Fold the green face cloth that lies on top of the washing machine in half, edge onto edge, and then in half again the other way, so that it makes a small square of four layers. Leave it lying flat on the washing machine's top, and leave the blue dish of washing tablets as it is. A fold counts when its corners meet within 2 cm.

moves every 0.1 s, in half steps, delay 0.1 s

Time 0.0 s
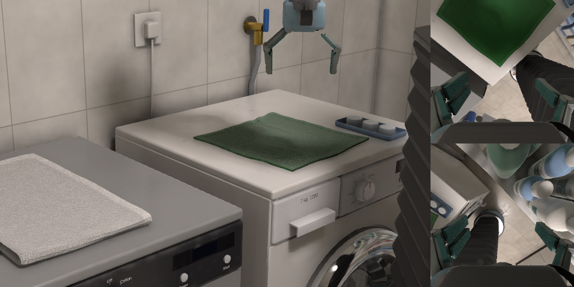C519 R692565675500600500600500495120e689527618 L549582611500600500600500495120e517482582

hold
L498500501
L495500507503502500500
L486500518508506501500
L477500529513510500500
L466502537517512502500
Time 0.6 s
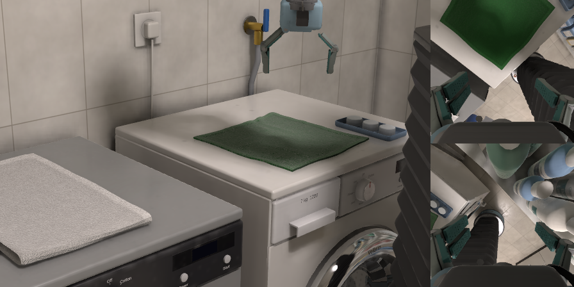C519 R692565675500600500600500495120e689527618 L546582614500600504600500492120e516484580

L456504545521514504500
L450506550525516506500
L444512549525516509500
L443520545521516511500e481608441
L448528541520516512500e495624448
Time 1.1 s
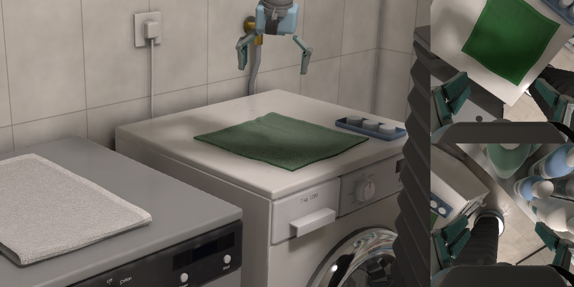C519 R692565675500600500600500495120e689527618 L534585626499597523597507478120e507501567

L456542537516516513500
L469552529510514513500
L489564524506516511500
L503572520500520513500
L514572517492522519500
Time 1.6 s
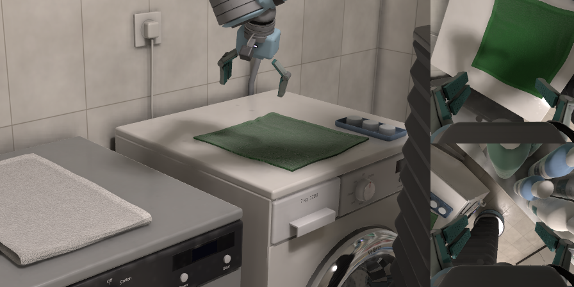C519 R692565675500600500600500495120e689527618 L525599635495595532591517463120e512537558

L524566517483522521500
L542554518477520513500
L566538522474516503500
L583522524475516497500
L591510522477518493500
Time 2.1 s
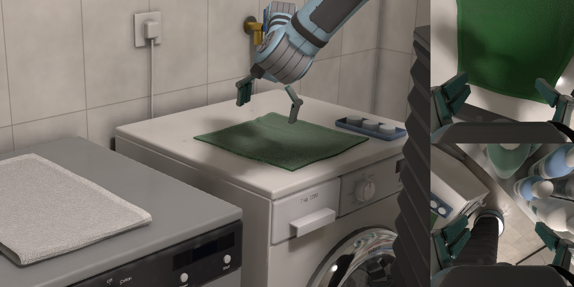C519 R692565675500600500600500495120e689527618 L536613640492598516581515443120e536565569

L586498519478518492500
L570492514484516492500
L550492509489512493500
L529496505493506495500
hold
